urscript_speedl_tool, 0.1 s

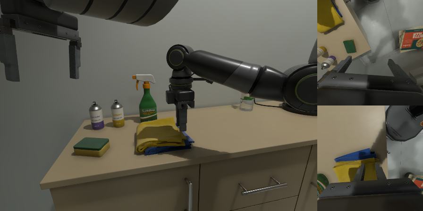R 64 207 463, 0 100 0, 12 0 -99, 30. L -226 20 324, -15 99 -4, -37 -9 -92, 110. Camera 286, -1 29 96, 100 4 0

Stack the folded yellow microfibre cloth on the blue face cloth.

speedl(in_tool([0.019, -0.012, -0.006, 0.00, 0.00, 0.00]), a=5) # right
rq_move(186) # right
speedl(in_tool([0.000, 0.000, 0.000, 0.00, 0.00, 0.00]), a=5) # left
rq_move(0) # left
